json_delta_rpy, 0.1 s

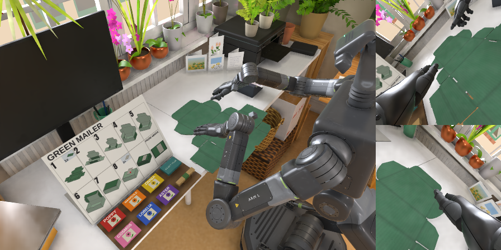R 573 -118 797, -5 0 -100, 100 9 -5, 0, tips 64 96 79, 23 80 105, 5 84 111, -13 78 106, -32 69 91. L 438 150 811, 3 6 -100, -99 16 -2, 29, tips 55 -104 74, 26 -143 97, 4 -153 102, -18 -145 98, -40 -123 85. Base. Camera 52 760 1609, 48 -54 -69, -76 -65 -2

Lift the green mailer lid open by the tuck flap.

{"right": {"position": {"x": 14.9, "y": 6.1, "z": -1.1}, "rotation": {"roll": 0.1, "pitch": -0.8, "yaw": -0.6}}, "left": {"position": {"x": -9.5, "y": -13.0, "z": -5.1}, "rotation": {"roll": -0.3, "pitch": -0.2, "yaw": 0.1}, "grip": 0.31}}
